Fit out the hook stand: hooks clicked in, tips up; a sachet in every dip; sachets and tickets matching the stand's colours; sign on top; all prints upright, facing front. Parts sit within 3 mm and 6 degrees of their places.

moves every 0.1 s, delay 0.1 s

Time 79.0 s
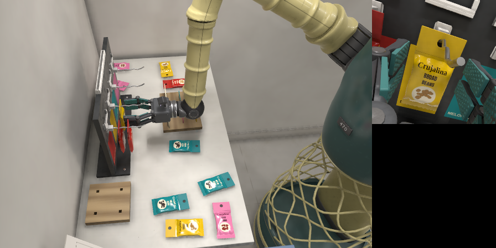C549 R454697438401501490490499599070e525579468

R550501512501500495500
R542504525503499486500
R530507538505498477500
R523508545505498472500
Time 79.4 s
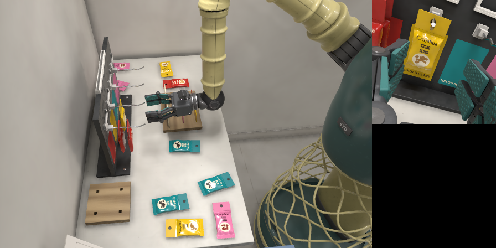C549 R473699450404526488487497599070e532568476

R520509547506498470500
R519510547506498469500
R520510548506499469497
R519511550506500469500
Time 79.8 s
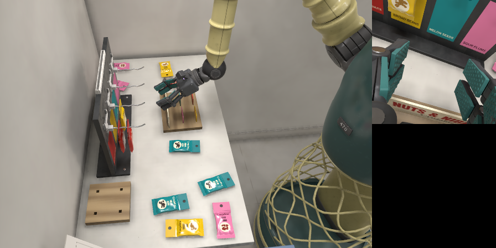C549 R480703468422561489483495598069e550551488

R519513553505500469500
R518515555505501469500
R518516558504502470500
R516518557504502472500
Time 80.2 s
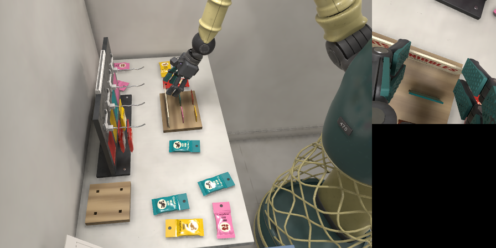C549 R489711495460591495482498598067e559547500

R515519557503503474500
R513520554503504476500
R512518550503504478500
R509514539502503483500
